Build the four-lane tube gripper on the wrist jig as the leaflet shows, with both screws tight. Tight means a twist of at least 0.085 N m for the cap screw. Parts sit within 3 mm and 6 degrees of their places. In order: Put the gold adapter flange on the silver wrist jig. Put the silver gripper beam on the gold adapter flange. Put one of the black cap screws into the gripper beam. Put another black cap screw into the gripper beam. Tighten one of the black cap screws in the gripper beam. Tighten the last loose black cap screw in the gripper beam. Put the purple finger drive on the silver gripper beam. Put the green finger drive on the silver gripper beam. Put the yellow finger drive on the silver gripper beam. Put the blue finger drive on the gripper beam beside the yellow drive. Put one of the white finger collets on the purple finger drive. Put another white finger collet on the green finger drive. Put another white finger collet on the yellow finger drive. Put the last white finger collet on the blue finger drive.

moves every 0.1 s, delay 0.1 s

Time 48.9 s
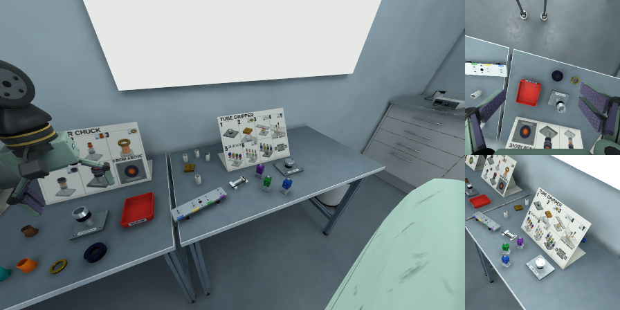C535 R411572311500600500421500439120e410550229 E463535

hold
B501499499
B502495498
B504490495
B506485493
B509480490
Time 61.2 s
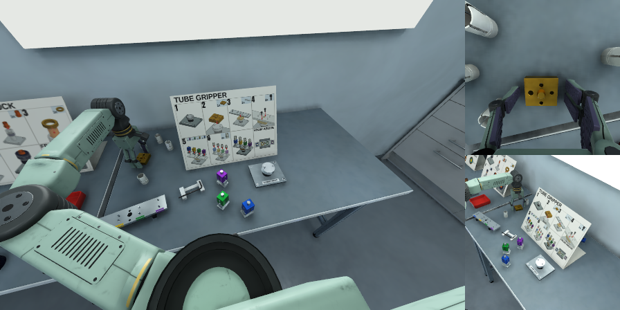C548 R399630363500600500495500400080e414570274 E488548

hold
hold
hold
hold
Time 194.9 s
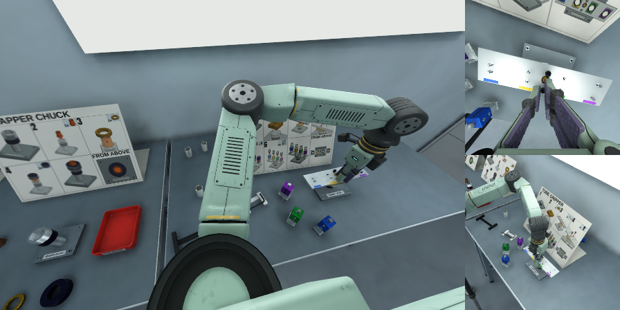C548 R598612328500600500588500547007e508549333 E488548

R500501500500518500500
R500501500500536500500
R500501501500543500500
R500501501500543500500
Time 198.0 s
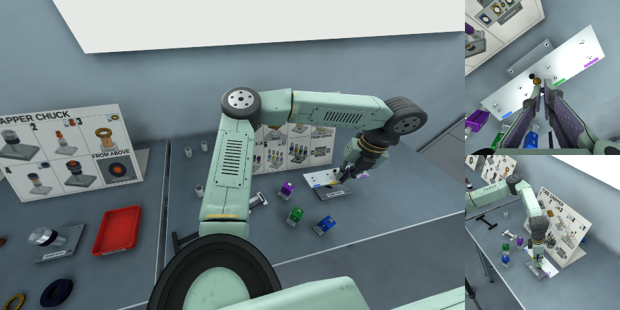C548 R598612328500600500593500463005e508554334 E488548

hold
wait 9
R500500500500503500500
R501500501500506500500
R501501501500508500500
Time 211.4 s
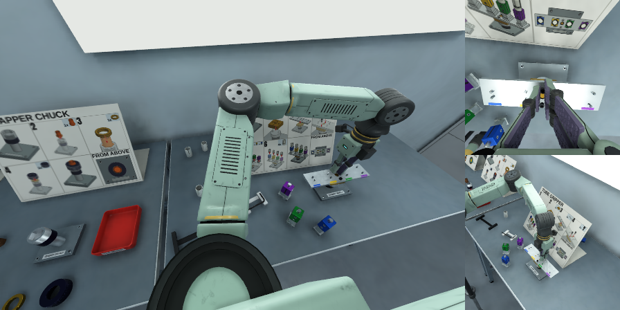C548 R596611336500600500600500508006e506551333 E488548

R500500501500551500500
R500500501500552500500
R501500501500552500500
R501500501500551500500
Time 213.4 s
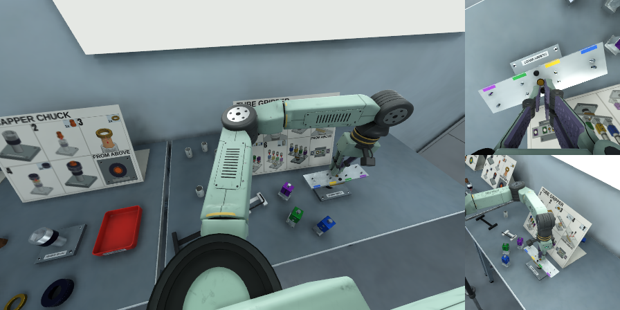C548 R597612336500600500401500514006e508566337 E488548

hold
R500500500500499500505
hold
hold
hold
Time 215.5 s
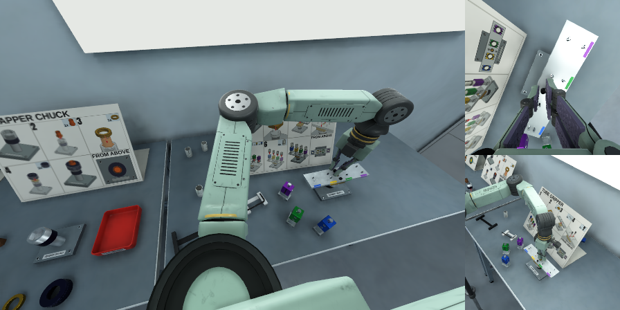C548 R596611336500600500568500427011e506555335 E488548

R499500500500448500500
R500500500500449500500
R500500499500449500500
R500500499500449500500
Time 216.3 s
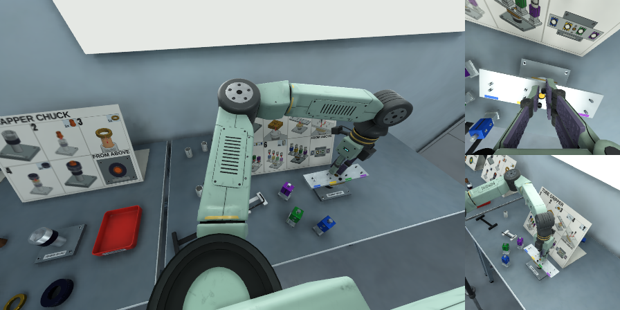C548 R596612336500600500589500546011e506549333 E488548

R500500500500500500500
hold
hold
R500500500500500500495
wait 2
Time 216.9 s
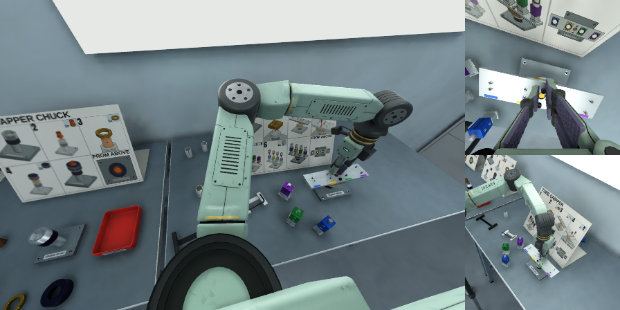C548 R596612336500600500589500546009e506549333 E488548

hold
hold
R500499500500500500497
hold
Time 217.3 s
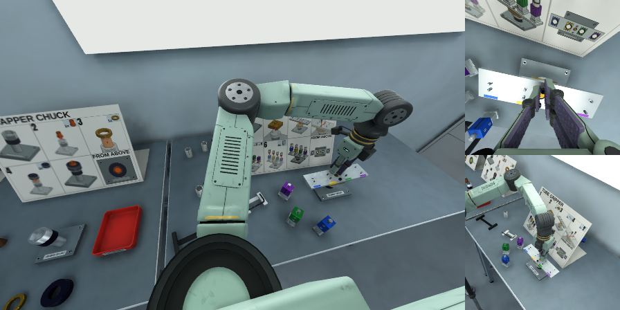C548 R596612336500600500589500546007e506549333 E488548

hold
hold
hold
hold
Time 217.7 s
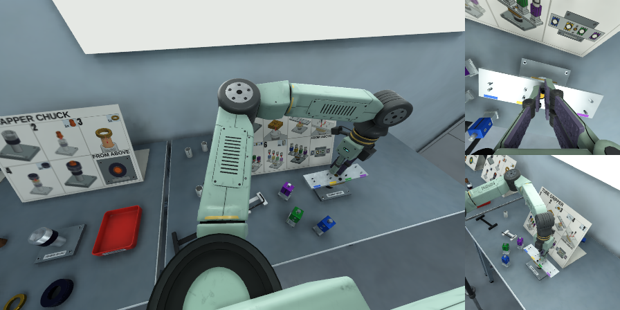C548 R596612336500600500589500546006e506549333 E488548

hold
hold
R500498500
hold
hold
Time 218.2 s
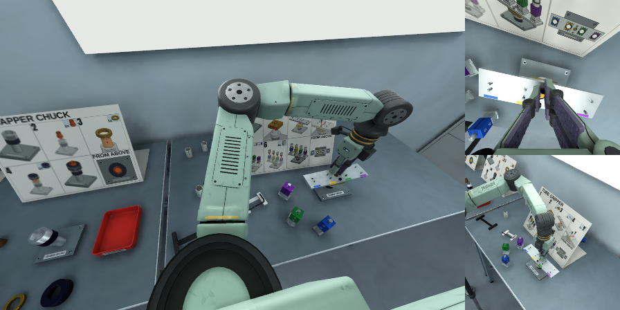C548 R596612336500600500589500546006e506549333 E488548

R500499500500521500500
R500499501500542500500
R500499501500551500500
R500499501500551500500
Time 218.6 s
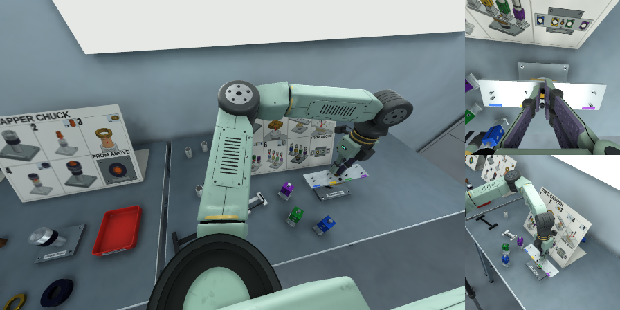C548 R596612336500600500598500518006e506550333 E488548

R500499501500551500500
R500499501500551500500e501513503
R500499501500551500500
R501499500500550500500
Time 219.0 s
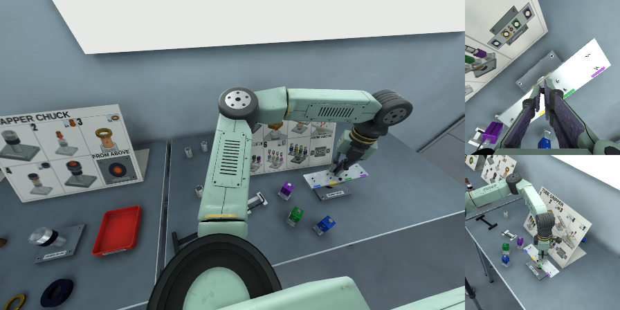C548 R596612336500600500584500446006e506555335 E488548

R501498500500551500500
R501498500500552500500
R501499501500551499500
R501499501500551499500
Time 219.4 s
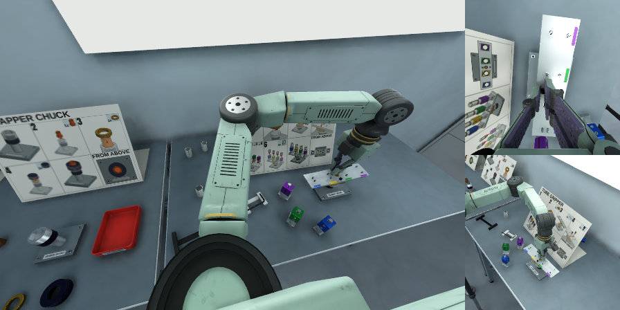C548 R596612336499600500516500401006e507559336 E488548

R501499500500551500500
R501499500500552500500
R501498500500551500500
R501498500500551499500
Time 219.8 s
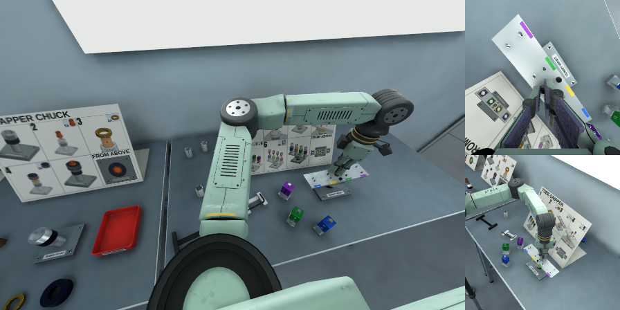C548 R597612336500600500452500412006e507561336 E488548

R501498500500550499500
R500499500500551500500
R500499500500552500500e502508501
R500499500500548500500
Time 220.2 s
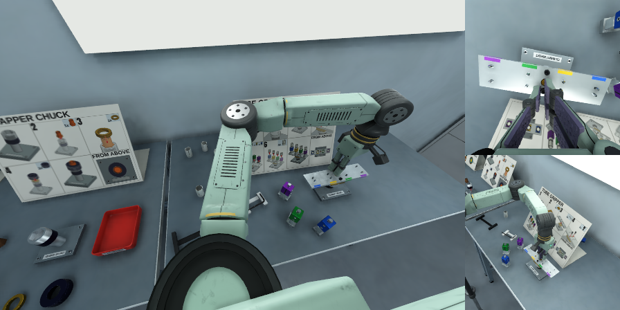C548 R597612336500600500402500478006e508565336 E488548

R500499500500529499500
R500498500501511499500
hold
hold
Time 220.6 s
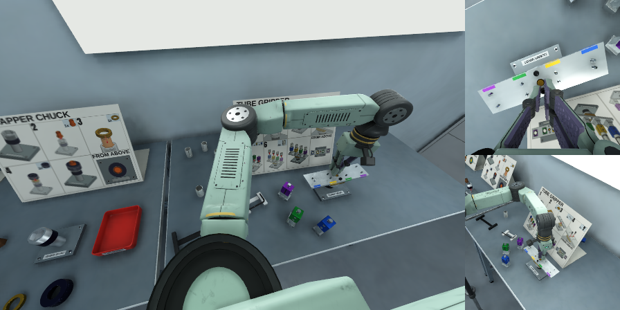C548 R597612336501600500401501514006e507566337 E488548

hold
R500498500500500500505
hold
hold
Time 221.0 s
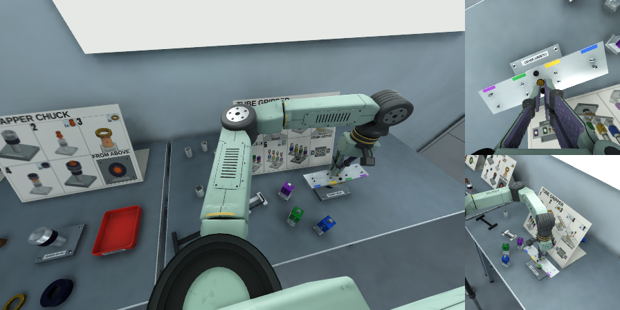C548 R597612336501600500401501514009e507566337 E488548

hold
R500501500500488500500
R500501500500468500500
R500500500500454500500
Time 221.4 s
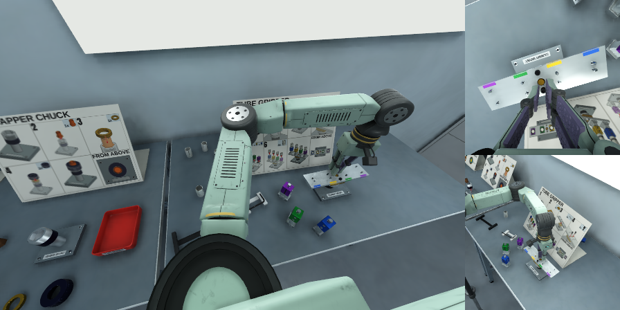C548 R597612336501600500400501501011e507566337 E488548

R500500501500450500500
R500500501500450500500
R500500500500449500500
R499500500500448500500e499497499
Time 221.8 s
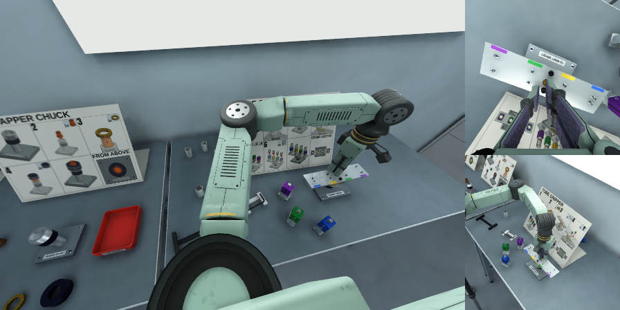C548 R597612336500600500425501434011e507563336 E488548

R499500500500448500500
R500500500499449500500
R500499500500449500500
R499500500500450500500
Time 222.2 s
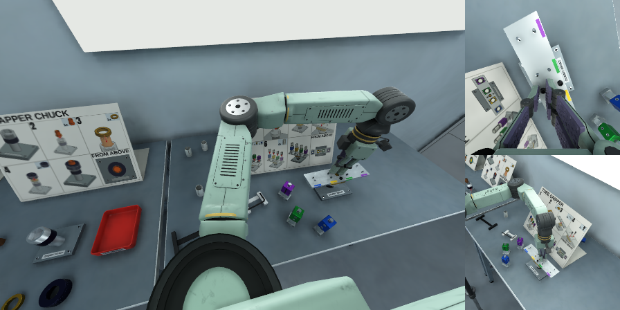C548 R597611336500600500490500400011e507560336 E488548

R499500500500449500500
R499500500500449500500
R499500500500450500500
R499500500500450500500e498494499
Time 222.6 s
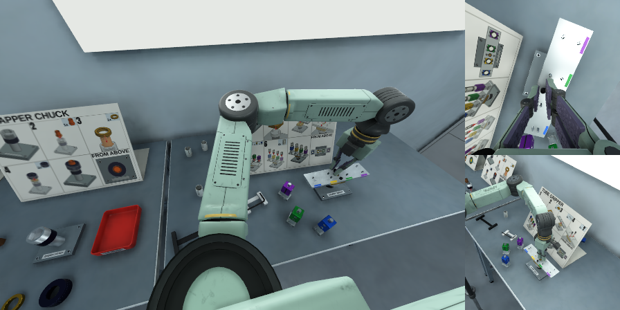C548 R596611336499600500568500427011e506555335 E488548

R500499500500449500500
R500500499500450500500
R499500499500448500500
R500500499500449500500
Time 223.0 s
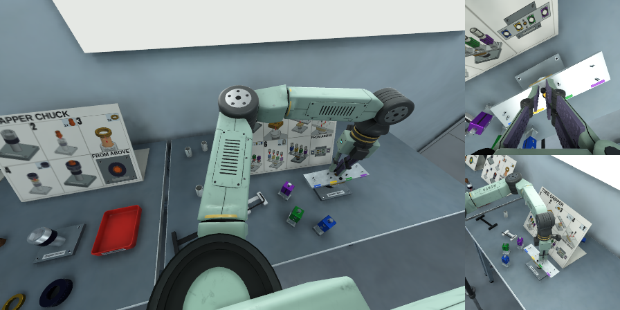C548 R596611336500600500600500492011e506552334 E488548

R500500500500448500500
R501500499500460500500
R500499500500481500500
R500500500500495500500
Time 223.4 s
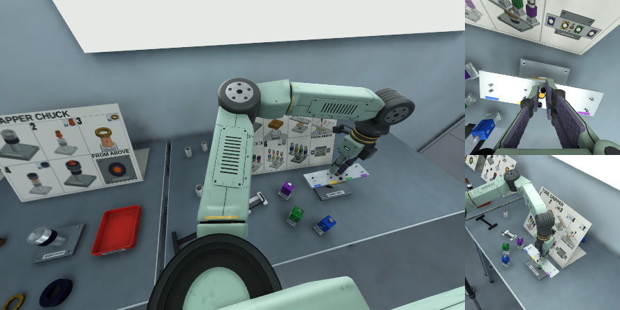C548 R596611336500600500589500545011e506548333 E488548

hold
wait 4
R500501500
hold
hold
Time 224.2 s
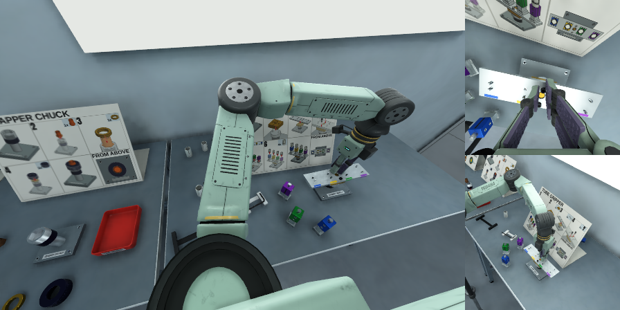C548 R596611336500600500589500546011e506548333 E488548

hold
R500499500500500500495
hold
R500500500
hold
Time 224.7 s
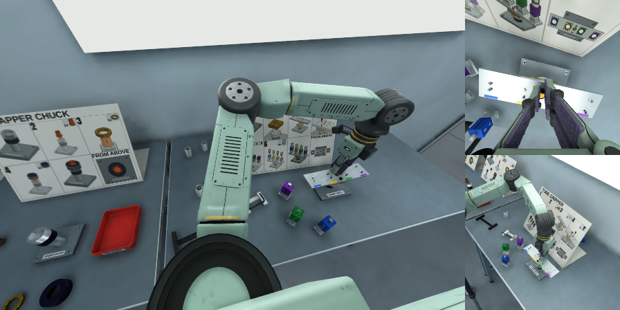C548 R596611336500600500589500546007e506548333 E488548

hold
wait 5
R500500500500520500500
R500500500500541500500
R500500500500550500500
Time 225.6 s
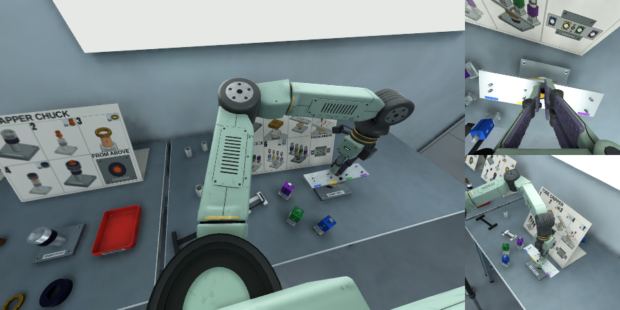C548 R596611336500600500593500536006e506549333 E488548

R500500501500551500500
R500500501500551500500e500514504
R500500501500551500500
R501500500500551500500
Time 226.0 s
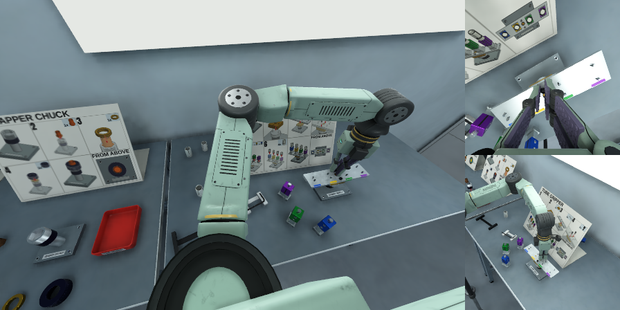C548 R596611336499600500593501463006e506554334 E488548

R501500500500550500500
R501500500500552500500
R501500500500551500500
R501500500500551500500
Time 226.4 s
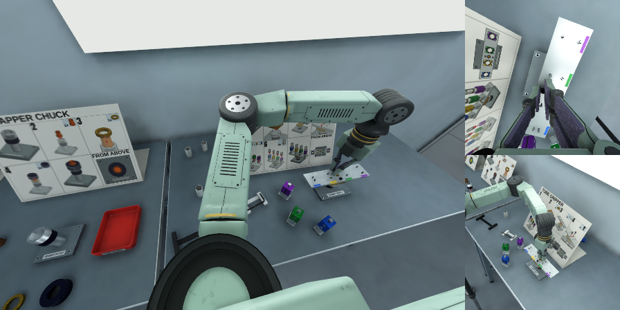C548 R596611336500600500542501409006e506558335 E488548

R501500500499551500500
R501500500499550500500
R501500500500550500500
R501500500500552499500
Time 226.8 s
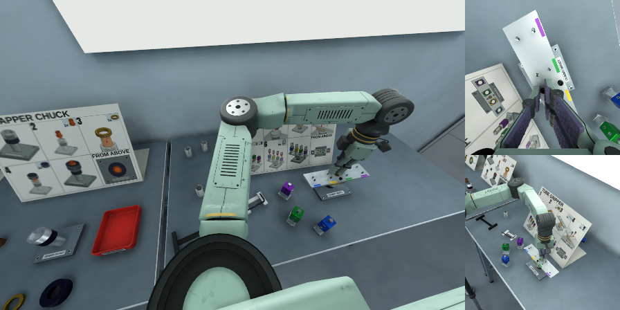C548 R597611336500600500470500405006e507561336 E488548

R501500500500551499500
R501500500500550500500
R501500499500552500500
R500500499500551500500
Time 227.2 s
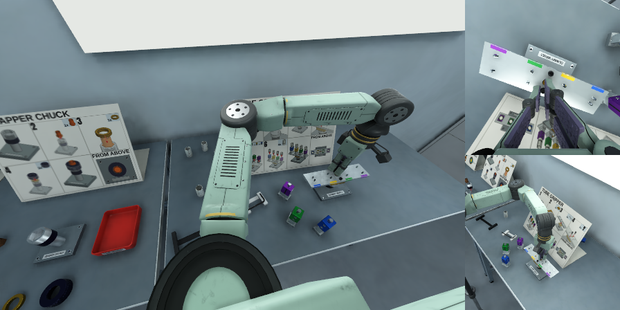C548 R597611336500600500413500451006e507563336 E488548

R500500499500548500500e501508501
R500500500500530500500
R500500500500511500500
hold
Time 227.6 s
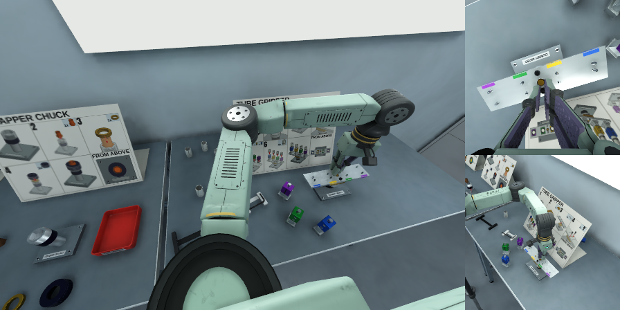C548 R597612336500600500401500512006e508566336 E488548

hold
hold
R500500500500500500505
hold
hold
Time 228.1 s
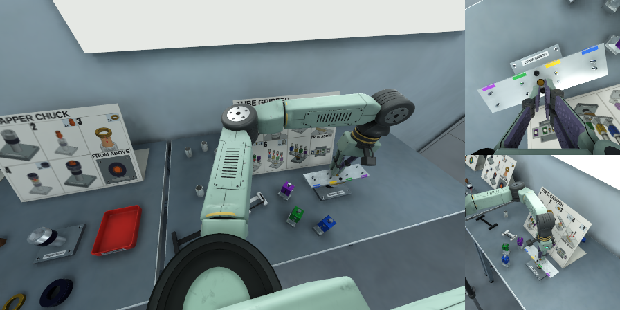C548 R597612336500600500401500514011e508566337 E488548

hold
R500500500500489500500
R500500500500469500500
R500500501500454500500
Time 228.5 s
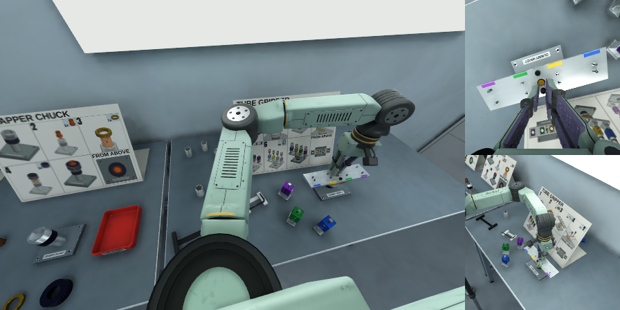C548 R597612336500600500400500493011e508565336 E488548

R500500501500450500500
R500500501500448500500
R500500500500449500500
R499500500500449500500
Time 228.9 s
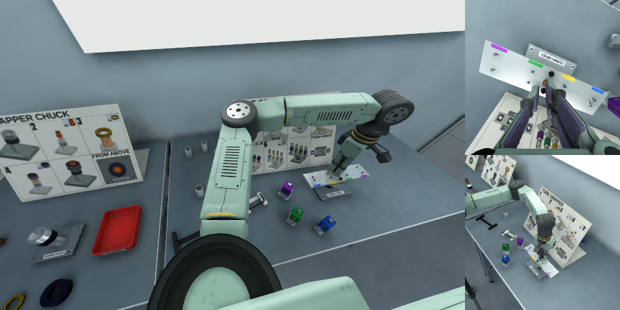C548 R597612336500600500432500427011e507562336 E488548

R499500500500449500500e498497500
R499500500500449500500
R500500500500449500500
R499500500500450500500
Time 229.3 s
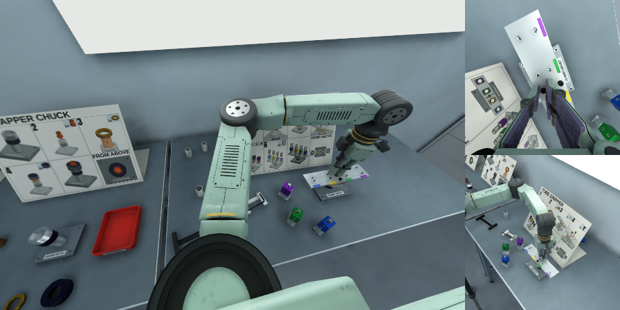C548 R597612336500600500490500401011e507561336 E488548

R499499500500449500500
R499500500500448500500
R500500500500448500500
R499500500500449500500
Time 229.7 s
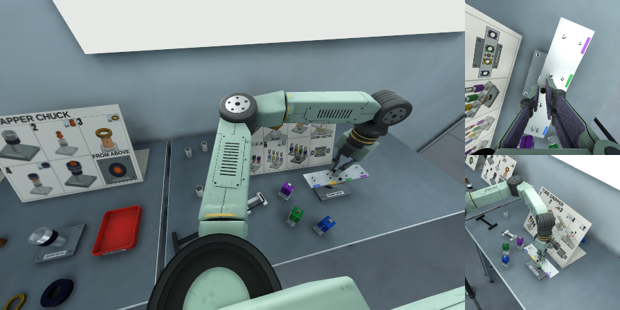C548 R596612336500600500561500420011e506558335 E488548

R500499499500449500500
R499500499500449500500e499493498
R500500500500449500500
R500500500500449500500
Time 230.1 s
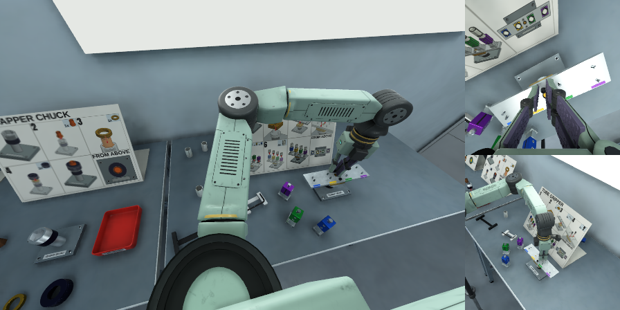C548 R596612336500600500598500483011e506554334 E488548

R500499499500448500500
R500500499500461500500
R500500500500481500500
hold
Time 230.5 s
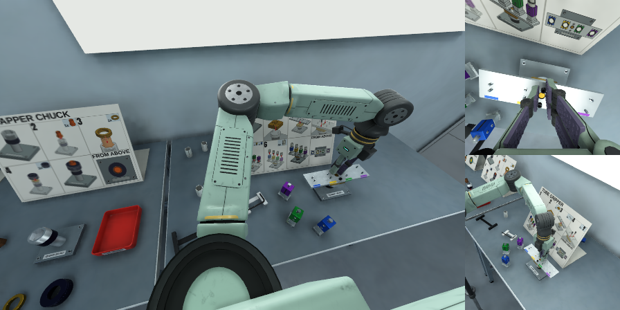C548 R596612336500600500589500545011e506549333 E488548

hold
R500500500500500500495
hold
hold
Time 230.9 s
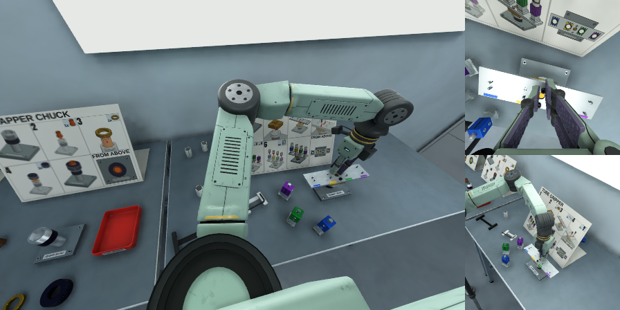C548 R596612336500600500589500546007e506549333 E488548

hold
hold
R500500500500500500497
hold
hold
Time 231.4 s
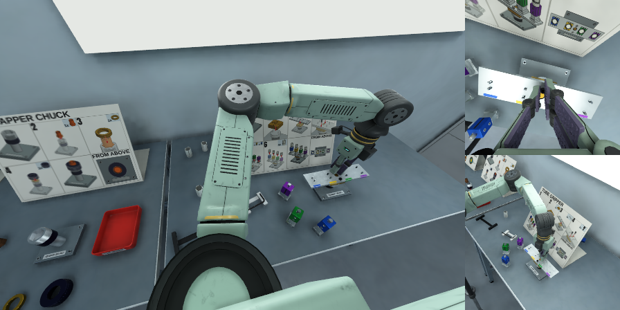C548 R596612336500600500589500546007e506549333 E488548

hold
hold
R500500500500521500500
R500500500500542500500
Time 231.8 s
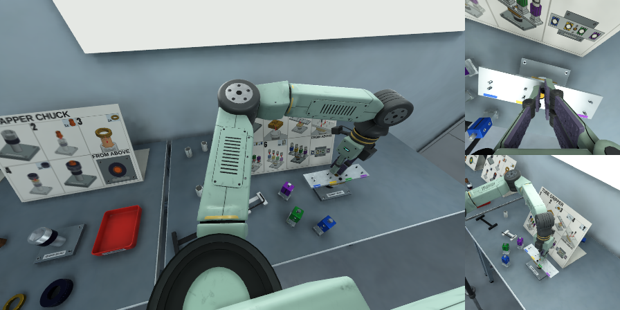C548 R596612336500600500589500546006e506549333 E488548

R500500501500550500500
R500500501500550500500
R500500501500551500500
R500500500500551500500
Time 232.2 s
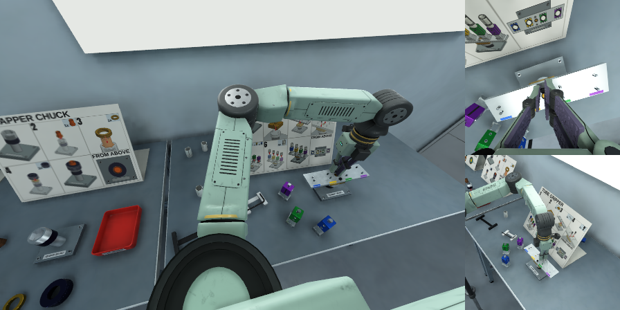C548 R596612336500600500598500481006e506553334 E488548

R501500500500552500500e502513503
R501500500500551500500
R501500500500551500500
R500500500500550500500
